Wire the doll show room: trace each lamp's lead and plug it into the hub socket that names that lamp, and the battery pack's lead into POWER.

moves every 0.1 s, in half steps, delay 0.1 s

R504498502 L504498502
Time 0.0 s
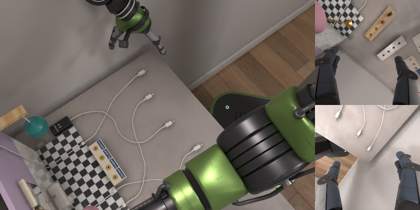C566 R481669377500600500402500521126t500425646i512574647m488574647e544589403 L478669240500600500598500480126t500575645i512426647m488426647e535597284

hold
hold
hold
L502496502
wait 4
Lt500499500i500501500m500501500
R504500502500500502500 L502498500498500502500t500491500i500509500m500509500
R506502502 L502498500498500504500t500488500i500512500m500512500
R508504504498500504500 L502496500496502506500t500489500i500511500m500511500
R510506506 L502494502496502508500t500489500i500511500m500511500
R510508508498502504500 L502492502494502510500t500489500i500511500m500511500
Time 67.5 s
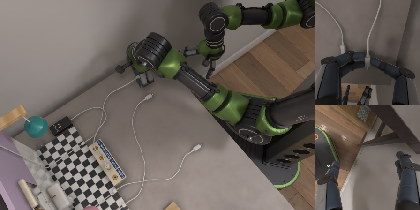C566 R527732396454588492415459532126t500425646i512574647m488574647e622685423 L479711372489599489444503583008t500513629i512488631m488488631e566683323

L499474446484504522500
L501476442484506524500
L501476440484506524500
L503476438484506526500
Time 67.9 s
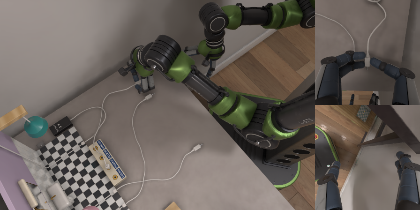C566 R527732396454588492415459532126t500425646i512574647m488574647e622685423 L478708365479596483446503584008t500513629i512488631m488488631e570684321

L503476438484504526500
L501474436482504526500
L501474436482504528500
L501474432482506528500
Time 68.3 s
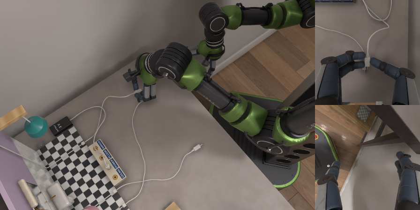C566 R527732396454588492415459532126t500425646i512574647m488574647e622685423 L478704355465590475448503585008t500513629i512488631m488488631e578685317

L503476430482506528500
L501478426482506528500
L501482424482506528500t500497498m500501499
L499484424482506530500
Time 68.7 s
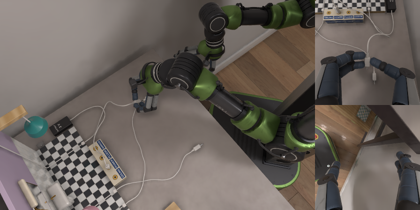C566 R527732396454588492415459532126t500425646i512574647m488574647e622685423 L478700344451582469450503587008t500513629i512488631m488488631e586686312

L499486424482504530500
L497488426482504530500
L497492426482504528500
L495496428482506528500
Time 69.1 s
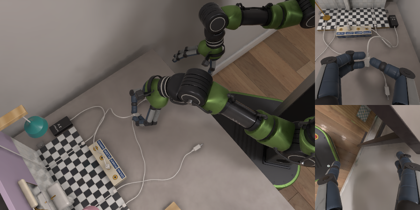C566 R527732396454588492415459532126t500425646i512574647m488574647e622685423 L477697330437568463452504588008t500513629i512488631m488488631e599685308

L495496430482506528500
L491498432482506528500
L491498434484504528500
L489500434484504528500
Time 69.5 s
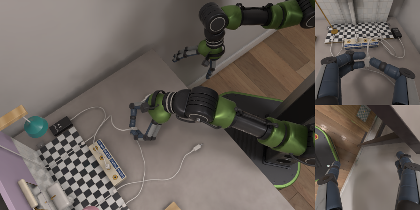C566 R527732396454588492415459532126t500425646i512574647m488574647e622685423 L475696321428556460454505589008t500513629i512487631m488488631e606684307

L489502436486504526500
L489504438486504526500
L487506440486504526500
L485508444486504524500
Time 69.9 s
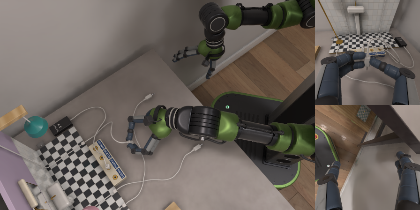C566 R527732396454588492415459532126t500425646i512574647m488574647e622685423 L473696311420542458456505590008t500513629i512488631m488488631e611682310

L483508446486502524500
L481508450488502522500
L481510454488502520500
L482512458488502518500
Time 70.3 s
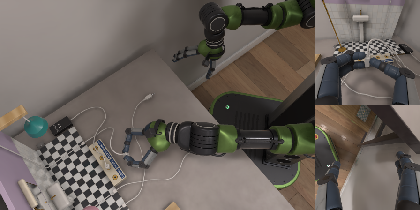C566 R528732396454588492415459532126t500425646i512574647m488574647e622685423 L470698302414528457457506590008t500513629i512488631m488488631e612682313

L482514462490502518500
L480516466490502516500
L480516468492502516500
L480514474494502512500
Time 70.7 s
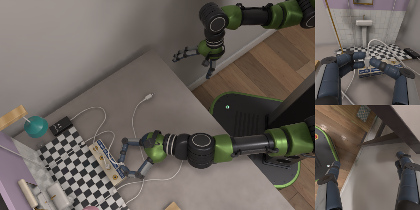C566 R527732396454588492415459532126t500425646i512574647m488574647e622685423 L467700296411518457458507590008t500513628i512488631m488488631e610683316

L480514478496502510500
L482514480
L482514482
L484514484
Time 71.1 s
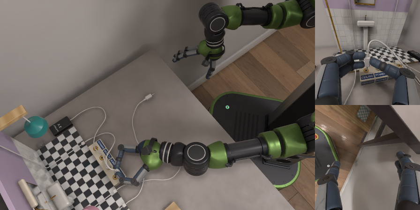C566 R527732396454588492415459532126t500425646i512574647m488574647e622685423 L464702292410511458458507591008t500513628i512488631m488488631e606684316

L486512488
hold
hold
hold
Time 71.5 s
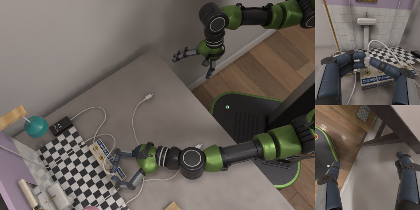C566 R527732396454588492415459532126t500425646i512574647m488574647e622685423 L461704290410511458458507591008t500513628i512488631m488488631e602684316

L502500500
Lt500499500i500503498m500501500
hold
hold
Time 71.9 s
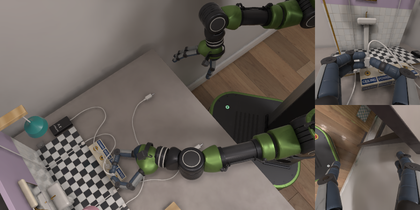C566 R527732396454588492415459532126t500425646i512574647m488574647e622685423 L461704290410511458458507591008t500513629i512488630m488487631e602684316

L498504502
L496508502
L496514502
L500514500
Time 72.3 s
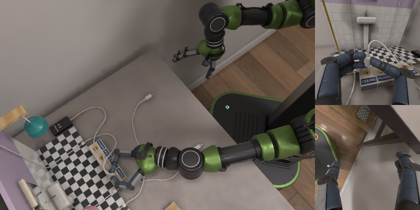C566 R527732396454588492415459532126t500425646i512574647m488574647e622685423 L460705290410511458458507591008t500513629i512488630m488487631e602684316

L502510500
L502506500
hold
hold
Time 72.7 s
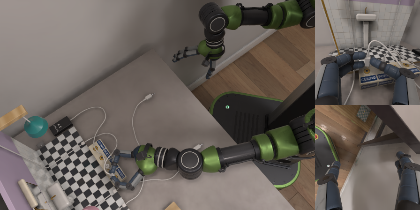C566 R527732396454588492415459532126t500425646i512574647m488574647e622685423 L460707290410511458458507591008t500513629i512488630m488487631e601684316

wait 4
L502496502
hold
hold
hold
L506500500
L508500498t500498498i500501499m500502499
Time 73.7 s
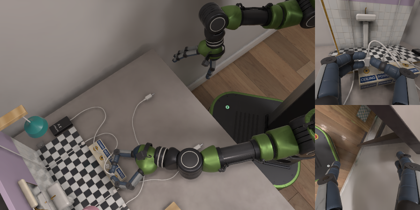C566 R527732396454588492415459532126t500425646i512574647m488574647e622685423 L460707290410511458458507591008t500513629i512488630m488487631e601684316

L508502498
L504506498
L502510500
L500512500
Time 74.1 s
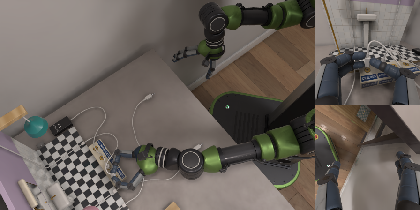C566 R527732396454588492415459532126t500425646i512574647m488574647e622685423 L461708290410511458458507591008t500513628i512487630m488488631e602684316

hold
hold
hold
Lt500499501m500502499
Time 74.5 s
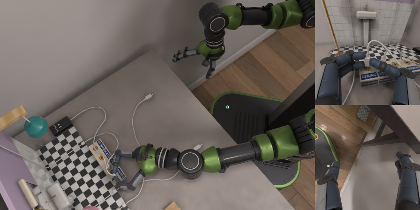C566 R527732396454588492415459532126t500425646i512574647m488574647e622685423 L461709290410511458458507591007t500512628i512488630m488488631e601684316

Li500502500
Lt500499500
Lt500498499i500503499m500503498
Lm500503499
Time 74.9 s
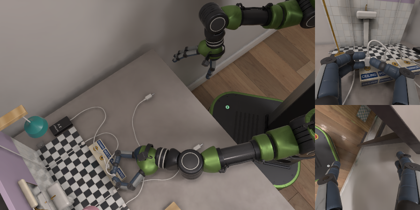C566 R528732396454588492415459532126t500425646i512574647m488574647e622685423 L461709290410511458458507591007t500513629i512488630m488489631e601684316

L502504500
L502506500
L502510500
hold
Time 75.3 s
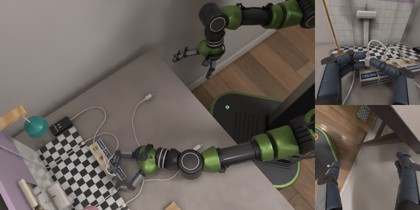C566 R528732396454588492415459532126t500425646i512574647m488574647e622685423 L461709290410511458458507591007t500512629i512488630m488489631e601684316

L502506500
hold
hold
hold
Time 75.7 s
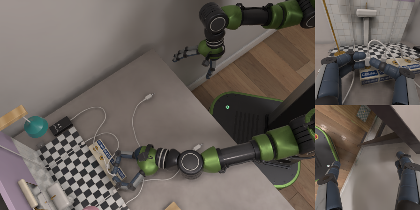C566 R528732396454588492415459532126t500425646i512574647m488574647e622685423 L461710290410511458458507591007t500512629i512488630m488489631e601684316

L500500498
L500498498t500500499i500500499m500499499
L500496500498502496500t500504501i500496501m500496500
L500494500496504492500t500506501i500495501m500494500
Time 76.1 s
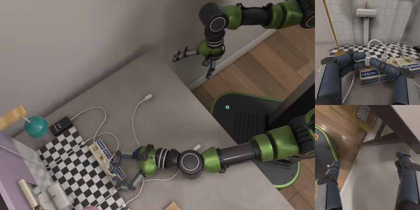C566 R528732396454588492415459532126t500425646i512574647m488574647e622685423 L461710290410511458458507591008t500513628i512488630m488489630e601685316

L498494502494506486500i500495501
L498494502492506482500i500497500
L496494502492508478500
L496496502490508474500m500499500
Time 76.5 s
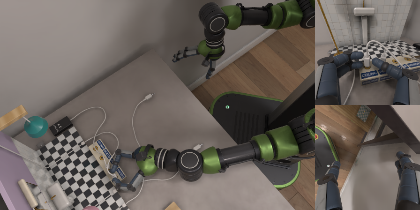C566 R527732396454588492415459532126t500425646i512574647m488574647e622685423 L461710291410516460462513591018t500518629i512483631m488483631e601685316

L496496500490510470500
L496496500490510470500
L496494500490510468500
L498494500490510468500
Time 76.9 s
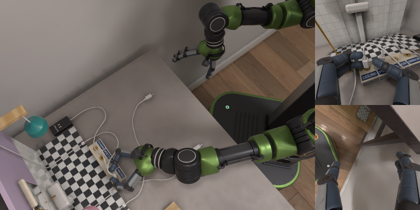C566 R527732396454588492415459532126t500425646i512574647m488574647e622685423 L460710291411526463468522592019t500518629i512483631m488483631e599685316

L496494500488510470500
L496494500490510470500
L498496502490510472500
L498496500492508474500
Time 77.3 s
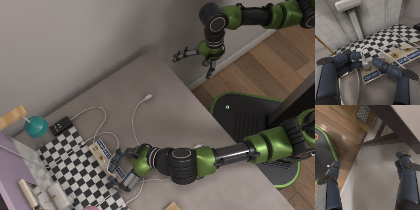C566 R527732396454588492415459532126t500425646i512574647m488574647e622685423 L459709291415540467479533592018t500518629i512483631m488483631e593686314

L498496500492508478500
L498498500494506482500t500501501
hold
L500498502
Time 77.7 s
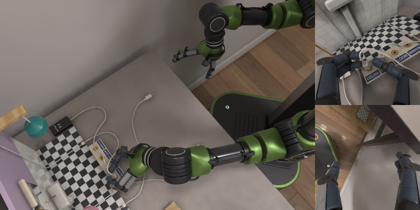C566 R527732396454588492415459532126t500425646i512574647m488574647e622685423 L459709291418548468488539591018t500518629i512483631m488483631e589686313

hold
hold
L504498502t500502501
L504498504
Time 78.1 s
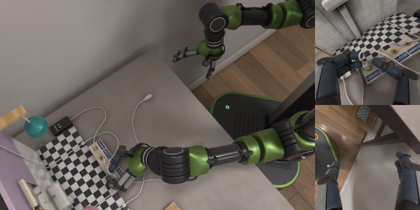C566 R527732396454588492415459532126t500425646i512574647m488574647e622685423 L459709291419550469489539591018t500518629i512483631m488483631e589686313

hold
L504498504
hold
Lt500502501
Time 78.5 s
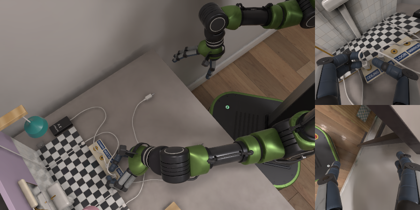C566 R527732396454588492415459532126t500425646i512574647m488574647e622685423 L459709292419550468488539591018t500518629i512483631m488483631e590686313

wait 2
Lt500495500i500505500m500505500
hold
Lt500495500i500505500m500505500
Lt500495500i500505500m500499500
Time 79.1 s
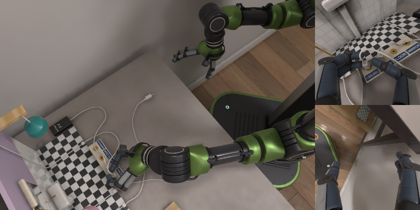C566 R527732396454588492415459532126t500425646i512574647m488574647e622685423 L459709292419550468489539591011t500514630i512486631m488485631e590686313

Lt500495500i500505500m500499499
Lt500495500i500505500
Lt500495500i500505500
Lt500498500i500502500
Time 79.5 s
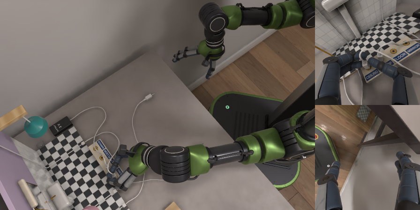C566 R527732396454588492415459532126t500425646i512574647m488574647e622685423 L459709292419550469489539591005t500509630i512491631m488484631e590686313

Lt500496497i500502498m500505498
Lt500493494i500504496m500509496
Lt500490492i500507495m500511495
Lt500491493
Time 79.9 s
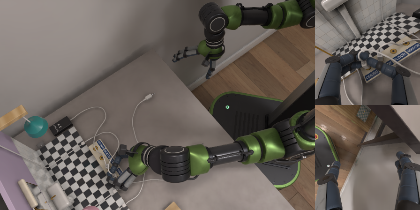C566 R527732396454588492415459532126t500425646i512574647m488574647e622685423 L459709292419550468489539591000t500506629i512494629m488484631e590686313

Li500505498m500511495
Lt500492495
hold
Lm500512495
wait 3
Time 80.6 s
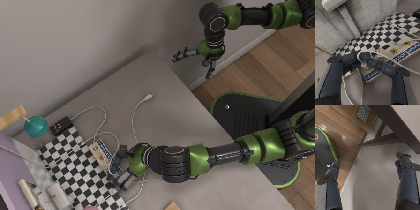C566 R527732396454588492415459532126t500425646i512574647m488574647e622685423 L459709292419550468488539591000t500505628i512498628m488485631e590686313

L502502500
L502504500
L502508500
L502510500
L502512500
L502516500
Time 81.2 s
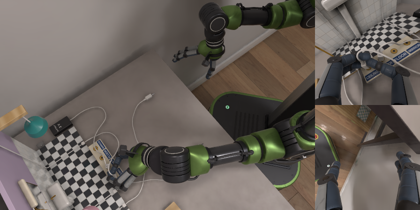C566 R528732396454588492415459532126t500425646i512574647m488574647e622685423 L459710292419549468488539591000t500505628i512498628m488485631e590686313

L502518500t500492496i500504498m500513494
L504520500
Lt500491494m500511495
hold
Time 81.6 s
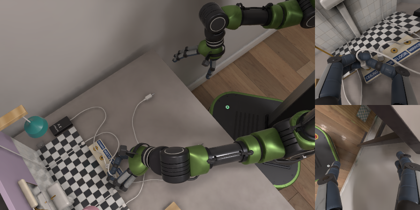C566 R528732396454588492415459532126t500425646i512574647m488574647e622685423 L459711292419549468488540591000t500505628i512498628m488484631e590686313

L504512500
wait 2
L502512500
L502514502
L502516502
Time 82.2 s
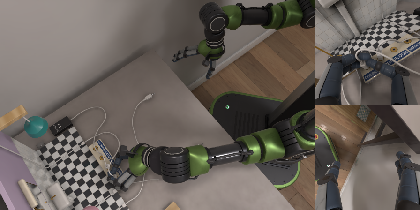C566 R528732396454588492415459532126t500425646i512574647m488574647e622685423 L459711292419549468488540591000t500504627i512498628m488484631e590686313

L502518502
L504518500
L504518500
hold
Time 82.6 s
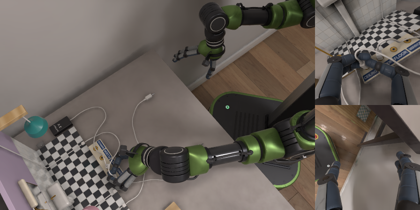C566 R528732396454588492415459532126t500425646i512574647m488574647e622685423 L459712292419549468488540591000t500503626i512498628m488483631e590686313

hold
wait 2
L504508500t500494497i500503498m500512495
L504502500t500496498i500502499m500511496
L504498498t500496499i500501500m500510496
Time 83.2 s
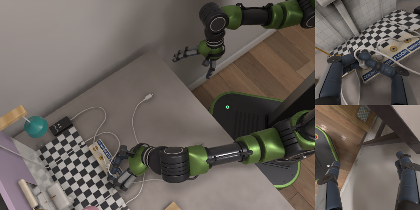C566 R528732396454588492415459532126t500425646i512574647m488574647e622685423 L459712292419549468488540591000t500503627i512497628m488483631e590686313

L502494498t500497499
Lm500509496
hold
L502496500
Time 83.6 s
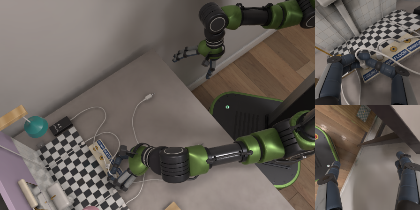C566 R527732396454588492415459532126t500425646i512574647m488574647e622685423 L459712292419550468489539591000t500504628i512497629m488484631e590686313

Li500501499
Lt500497498i500501500
hold
Lt500497499m500506498
L504498496t500499499i500500499m500502499
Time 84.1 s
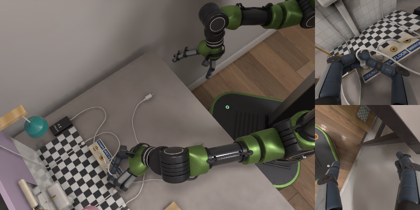C566 R527732396454588492415459532126t500425646i512574647m488574647e622685423 L459712292419550468488539591000t500505628i512497629m488484631e590686313

L506500492t500501500i500499500m500499500
Lt500502500i500498500m500498500
L504500492t500503500i500496500m500496500
Lt500503500i500495500m500495500
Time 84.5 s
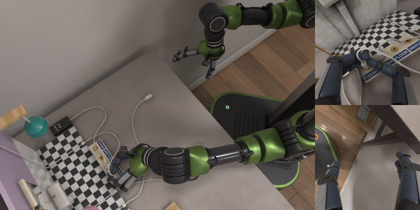C566 R527732396454588492415459532126t500425646i512574647m488574647e622685423 L459711291419549468488539591000t500507628i512496629m488483632e590686313

Lt500508500i500490500m500497499
Lt500509500i500492501m500501499
L502502500t500508500m500504499
Lt500503501m500506500
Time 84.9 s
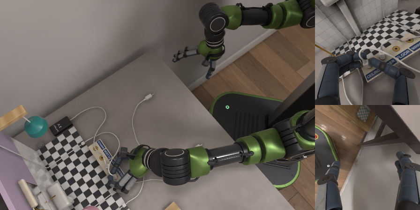C566 R527732396454588492415459532126t500425646i512574647m488574647e622685423 L459712290419550468488539591015t500516629i512487629m488480631e590686313

Lt500500501i500499501m500504500
Lt500498501i500499501
L504500502
hold
hold
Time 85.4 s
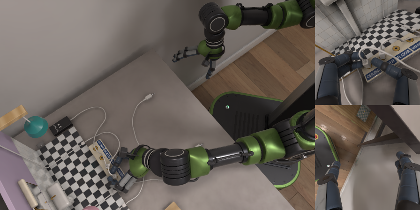C566 R527732396454588492415459532126t500425646i512574647m488574647e622685423 L459712291419550468488539591014t500516630i512485630m488484631e590686313

L502498502
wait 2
L506496502t500505500i500495500m500496500
L510492502
L518488506t500504500
L524486508
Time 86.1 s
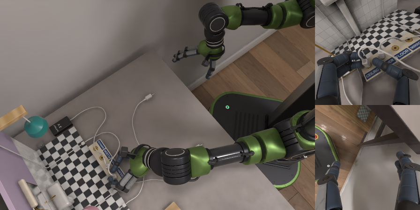C566 R527732396454588492415459532126t500425646i512574647m488574647e622685423 L460711291419550468488539591021t500520630i512482630m488482631e591686314

L530482508
L534480508
L538478510500496500500
L540476512502494498500
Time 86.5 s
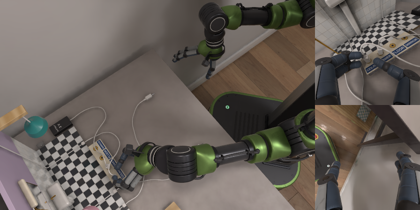C566 R527732396454588492415459532126t500425646i512574647m488574647e622685423 L464709292419550468488539591023t500521630i512480630m488481631e596685315

L532474520502490498500
L524474524504488498500
L514480520502488500500
hold
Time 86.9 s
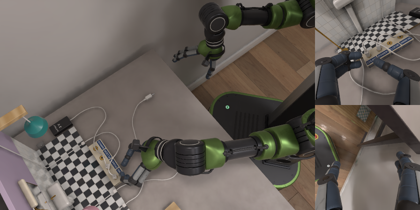C566 R527732396454588492415459532126t500425646i512574647m488574647e622685423 L469705295421551465484538591023t500521630i512480630m488481631e600685315

hold
hold
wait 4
L500500498
hold
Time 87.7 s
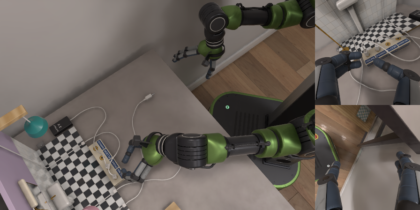C566 R527732396454588492415459532126t500425646i512574647m488574647e622685423 L470704296422551463482538591023t500521630i512480630m488481631e600685315

hold
hold
hold
L498492518502494498500t500498499i500501500m500502499
L492486534504488498500t500491495i500506497m500507497
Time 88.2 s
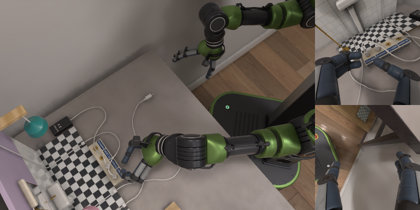C566 R527732396454588492415459532126t500425646i512574647m488574647e622685423 L470705296422551463482538591023t500521630i512480630m488481631e600685315

L485480550506482498500t500497499i500502500m500502499
L477480554506480498500t500491495i500507497m500507497
L473478556506478498500t500502502i500500501m500499501
L471480554508476498500t500497499i500503499m500504499
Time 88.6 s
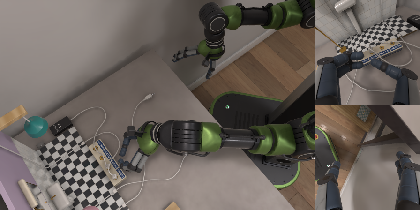C566 R527732396454588492415459532126t500425646i512574647m488574647e622685423 L467702303427553457474536590011t500513626i512485629m488486629e598685313

L473486548508476498500t500504503i500498502m500498502
L472492542508476498500t500503502
L472500538508476498500
L472508536506476496500
